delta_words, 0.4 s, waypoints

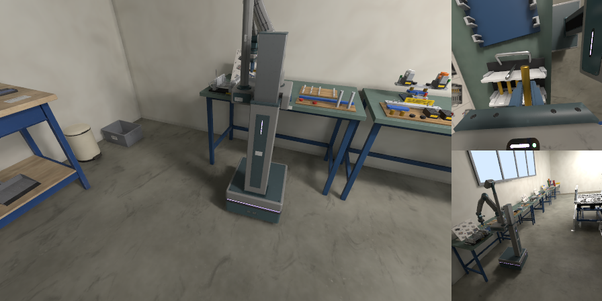R 204 378 1647, 0 100 0, -40 0 -92, 15. Base. Camera 569, 0 57 82, 100 0 0

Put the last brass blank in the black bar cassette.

R left 69 down 35 near 2 tipaway 0 close 15 B500500500
